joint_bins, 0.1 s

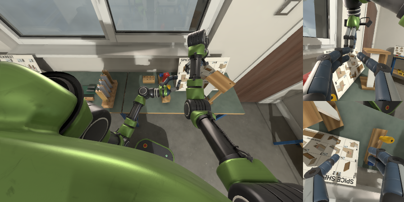R joints -23 49 76 -38 -104 -128, 692 -31 309, 0 0 -100, -70 71 0, 70, tips 0 -44 145, 12 43 146, -12 43 146. L joints -1 -8 112 96 -69 2, 560 43 310, 83 -50 24, -52 -86 -1, 16, tips 0 17 145, 12 -16 147, -12 -17 147. Torso joints 584. Base. Camera 93 27 831, 43 19 -88, 40 -92 0

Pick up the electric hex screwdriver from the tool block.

125 131 120 127 128 134 145 128 128 128 128 128 128 128 128 128 128 128 128 128 128 128 33 128 128 128 128 128 128 128 128 128 128 128 128 128
